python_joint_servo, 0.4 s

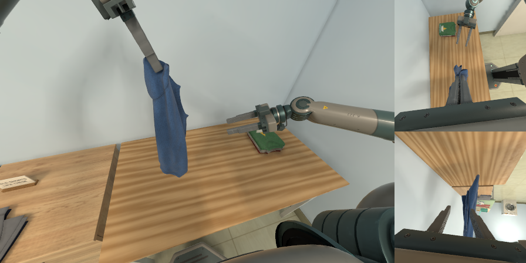R joints 104 89 -113 124 -40 33 -64, 508 -292 410, 38 82 -42, -91 42 0, 60. L joints 109 16 -63 87 113 -102 -8, 542 -35 669, 0 -35 -94, -100 0 0, 3. Torso joints 856. Base. Head -17 43. Camera 136 -27 786, 70 -22 -69, -30 -95 0
right.servo_j([1.818, 1.547, -1.973, 2.157, -0.692, 0.579, -1.115])
right.gripper.move(0.060)
left.servo_j([1.908, 0.274, -1.092, 1.510, 1.966, -1.779, -0.135])
left.gripper.move(0.003)
torso.move(0.856)
base.move(0.000, 0.000, 0.000)
head.move(-0.301, 0.751)

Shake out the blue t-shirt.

right.servo_j([1.819, 1.547, -1.973, 2.156, -0.692, 0.580, -1.114])
left.servo_j([1.908, 0.275, -1.090, 1.515, 1.967, -1.779, -0.131])
left.gripper.move(0.000)
